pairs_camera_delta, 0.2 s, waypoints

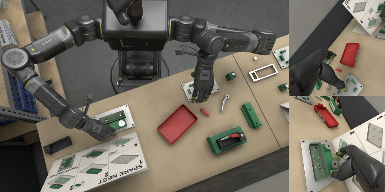R -183 158 939, -1 23 97, 90 43 -10, 42, tips 15 18 124, 24 75 125, 7 75 125, -10 41 66, -22 39 60. L 211 -37 836, 0 23 97, 0 -97 23, 96, tips 15 12 123, 21 -106 124, 4 -106 125, -13 -107 122, -28 -104 102. Base. Camera 1009, 0 -23 -97

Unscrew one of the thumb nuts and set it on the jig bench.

R: position x=+0 y=-1 z=+1 rotation rx=+0.0 ry=+4.4 rz=+18.5 grip=-1 thumb thumb_x=+0 thumb_y=+0 thumb_z=+0 little little_x=+0 little_y=+0 little_z=-1 | L: position x=+0 y=+0 z=+1 rotation rx=+0.0 ry=-0.1 rz=+0.0 | base forward=+0 left=+0 turn_left=+0.0
